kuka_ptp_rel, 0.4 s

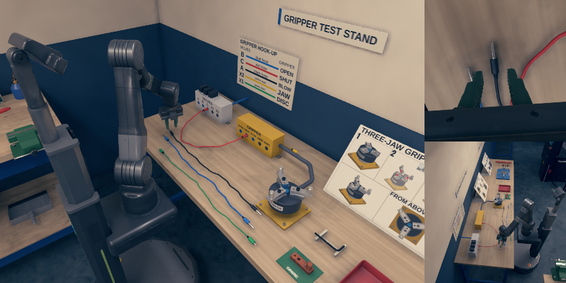R joints -46 24 101 9 45 -39, 386 281 919, 4 20 -98, 98 -20 0, 34. Torso joints 405. Base. Camera -210 -913 1764, 47 66 -59, 81 -59 -2

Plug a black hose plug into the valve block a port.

PTP_REL {A1 -0.66, A2 0.77, A3 0.09, A4 -0.24, A5 -0.77, A6 -0.04}
